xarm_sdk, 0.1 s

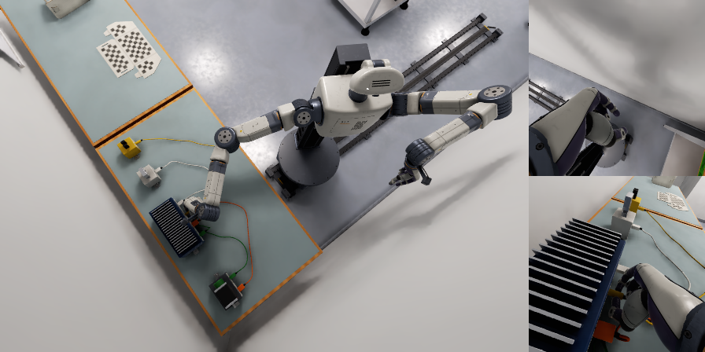R 410 -775 30, 27 -28 -92, -88 -46 -12, 2, tips 18 35 106, 19 59 109, 7 45 62, -10 43 56, -22 42 50. L 419 125 276, 20 -47 -86, -14 -88 45, 13, tips 15 -27 124, 15 -67 126, 7 -43 74, -10 -40 66, -21 -39 59. Base. Camera 609 -509 1450, -23 8 -97, 12 99 5
right.set_servo_cartesian([410.3, -774.8, 29.5, -172.6, -22.1, -65.0])
right.set_gripper_position(18)
right.move_thumb(17.8, 35.3, 105.9)
right.move_index(19.1, 59.5, 108.6)
right.move_middle(6.6, 45.1, 62.5)
right.move_ring(-10.3, 43.3, 55.8)
right.move_little(-22.3, 41.6, 50.4)
left.set_servo_cartesian([419.4, 125.1, 276.1, 152.4, -14.2, -1.9])
left.set_gripper_position(114)
left.move_thumb(15.3, -27.2, 124.4)
left.move_index(14.8, -66.7, 125.5)
left.move_middle(6.7, -43.4, 73.7)
left.move_ring(-9.8, -40.2, 65.9)
left.move_little(-21.3, -38.8, 59.4)
base.move(0.0, 0.0, 0.0)

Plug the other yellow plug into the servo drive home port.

right.set_servo_cartesian([407.8, -771.3, 36.6, -172.5, -22.2, -65.1])
right.set_gripper_position(74)
right.move_thumb(17.8, 29.8, 106.8)
right.move_index(18.6, 65.0, 108.0)
right.move_middle(6.6, 44.7, 64.0)
right.move_ring(-10.4, 42.9, 56.7)
right.move_little(-22.0, 41.7, 50.3)
left.set_servo_cartesian([419.2, 125.5, 276.1, 152.4, -14.2, -1.9])
left.set_gripper_position(107)
left.move_thumb(15.6, -26.7, 124.5)
left.move_index(15.2, -66.5, 125.6)
left.move_middle(5.8, -43.2, 73.3)
left.move_ring(-9.9, -40.2, 65.8)
left.move_little(-21.0, -38.8, 59.4)
base.move(-0.1, 0.1, 0.0)
